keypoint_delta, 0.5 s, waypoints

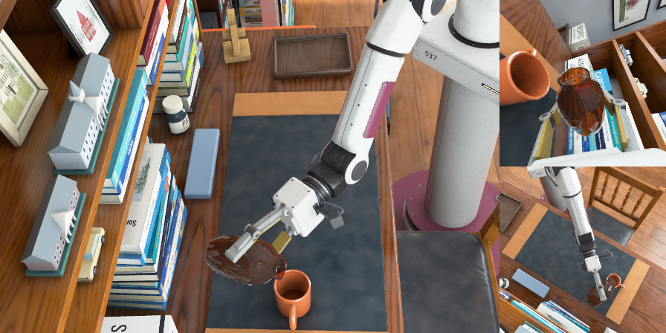R -118 1027 643, -72 19 -67, -19 -98 -7, 81. Camera 1143, -8 76 65, 99 10 0

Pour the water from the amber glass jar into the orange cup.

R502497497488486507509504495
